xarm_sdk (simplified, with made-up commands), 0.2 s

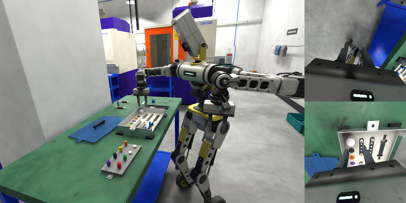R 361 -219 98, 0 0 -100, -80 60 0, 40. L 301 385 147, 0 0 -100, 65 -76 0, 39. Base. Camera 798 775 478, -44 -84 -32, -88 48 -5
right.set_servo_cartesian([360.5, -218.9, 97.8, 179.9, 0.1, -127.2])
right.set_gripper_position(311)
left.set_servo_cartesian([300.6, 385.4, 147.2, 179.8, -0.1, 40.5])
left.set_gripper_position(303)
base.move(0.0, 0.0, 0.0)

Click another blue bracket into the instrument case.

right.set_servo_cartesian([337.2, -279.1, 97.8, 179.8, -0.4, -122.7])
left.set_servo_cartesian([300.6, 385.5, 147.2, 179.8, -0.1, 40.5])
